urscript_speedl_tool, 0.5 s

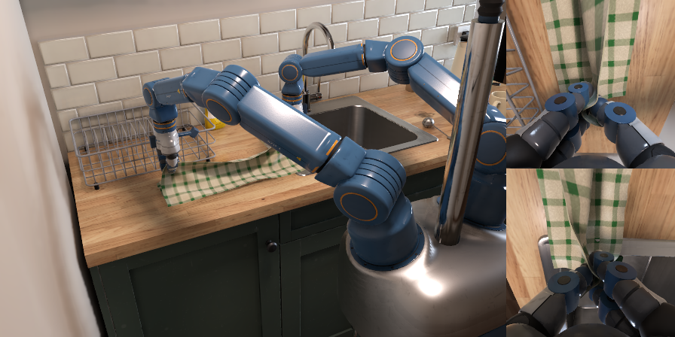R 91 607 1306, -2 100 3, -39 -4 92, 0, tips 0 -4 116, 18 7 119, -19 5 118. L -262 607 1145, -2 100 3, 40 4 -92, 0, tips 0 5 116, 18 -5 118, -16 -8 120. Camera 1604, -2 48 88, 100 5 0

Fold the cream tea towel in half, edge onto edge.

speedl(in_tool([-0.002, 0.039, 0.054, 0.03, -0.01, 0.00]), a=5) # right
rq_move(255) # right
set_thumb([0.000, 0.000, 0.000]) # right
set_index([0.000, 0.000, 0.000]) # right
set_middle([0.000, 0.000, 0.000]) # right
speedl(in_tool([0.000, -0.042, 0.058, 0.00, 0.00, 0.00]), a=5) # left
rq_move(255) # left
set_thumb([0.000, 0.000, 0.000]) # left
set_index([0.000, 0.000, 0.000]) # left
set_middle([0.000, 0.000, 0.000]) # left
